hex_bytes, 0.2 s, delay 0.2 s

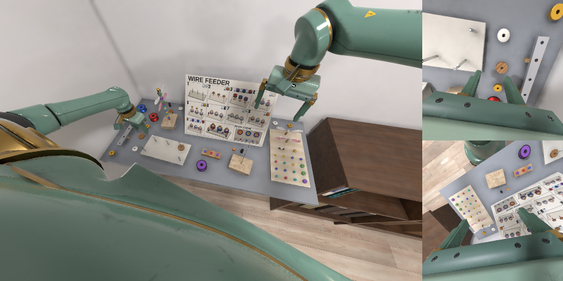R 203 317 314, 0 100 0, -89 0 45, 110. L -356 574 434, 1 100 1, -93 1 36, 50. Base. Head 27 57. Camera 641, 0 84 54, 100 0 0

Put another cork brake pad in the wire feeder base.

80080080080080080000081683088E7FD8097EC8A9800800800800800
